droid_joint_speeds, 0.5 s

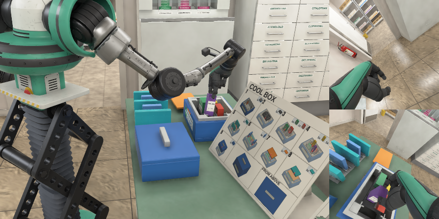R joints 32 36 2 72 58 -96 -47, 490 -390 163, -24 1 -97, 71 69 -17, 13, tips 15 27 124, 15 67 125, 7 45 63, -10 43 56, -22 42 51. L joints -2 24 34 111 11 -85 20, 381 545 172, 0 0 -100, -70 -71 0, 11, tips 16 -28 124, 15 -66 126, 6 -43 74, -10 -40 66, -21 -40 60. Torso joints 367. Base. Camera -587 -923 630, 74 53 -41, 59 -81 1

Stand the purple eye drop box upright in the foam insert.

[-0.04, 0.00, 0.02, 0.00, 0.02, 0.03, -0.03, 0.99, 0.000, 0.000, 0.000, 0.000, 0.000, 0.000, 0.000, 0.000, 0.000, 0.000, 0.000, 0.000, 0.000, 0.000, 0.000, 0.00, 0.00, 0.00, 0.00, 0.00, 0.00, 0.00, 0.89, 0.000, 0.000, 0.000, 0.000, 0.000, 0.000, 0.000, 0.000, 0.000, 0.000, 0.000, 0.000, 0.000, 0.000, 0.000, 0.000, 0.000, 0.000, 0.000]
